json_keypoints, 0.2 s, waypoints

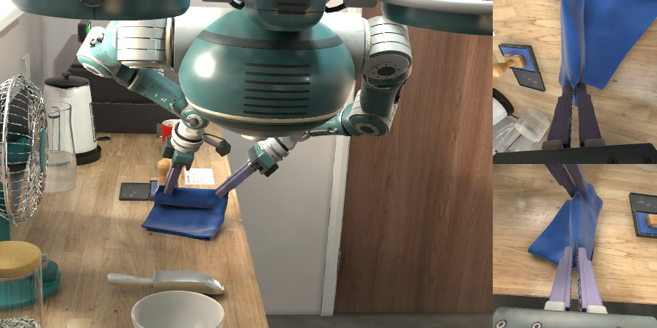R 377 34 86, 2 72 -70, 100 0 3, 7. L 372 151 97, 44 23 -87, -89 1 -45, 7. Camera -1272 170 697, 94 -11 -31, -10 -99 5
{"right": {"points": [374.3, -51.8, 169.5, 363.6, 34.3, 85.5, 390.2, 34.2, 86.3]}, "left": {"points": [319.7, 124.1, 200.9, 360.2, 151.5, 90.5, 384.4, 151.3, 102.6]}}

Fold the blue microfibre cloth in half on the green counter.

{"right": {"points": [373.3, -48.7, 155.1, 381.7, 35.9, 69.5, 405.4, 35.1, 74.5]}, "left": {"points": [360.6, 135.8, 184.0, 382.6, 153.5, 66.6, 408.1, 152.6, 74.2]}}
